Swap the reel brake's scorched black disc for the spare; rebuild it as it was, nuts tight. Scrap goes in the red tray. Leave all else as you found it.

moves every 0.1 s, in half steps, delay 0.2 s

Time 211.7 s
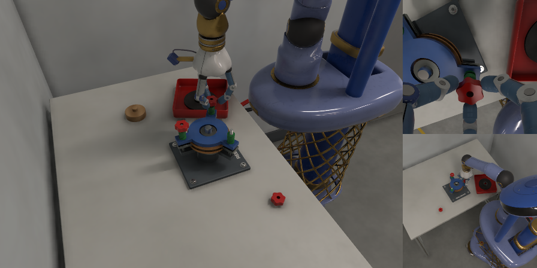C544 R508627413500600500549500587032t500476646i520512646m479512646e571532454

R499498502500384500500t500498500i503501500m498501500
R500498500500384500500
R500500500500382500500t500498501
R500500500500382500500
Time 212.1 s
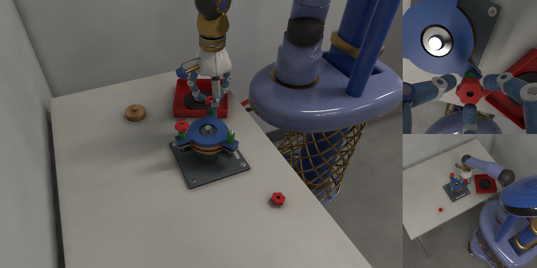C544 R508627413500600500471500596038t500473646i523514646m476514646e569532456

R500500500500382500500
R500500500500382500500
R500500500501384498500
R500498500501384498500
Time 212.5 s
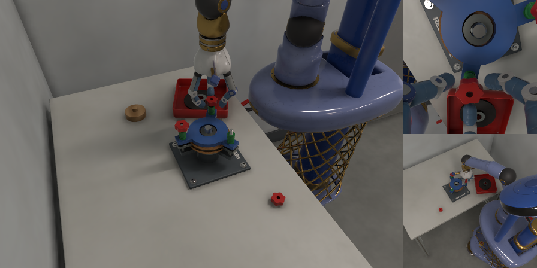C544 R508627412499600500407499537041t500471647i524514646m475514646e568531458

R500500500500382500500i501500501
R500500500500382500500
R500500500500384500500
R500500500500384500500e500500500
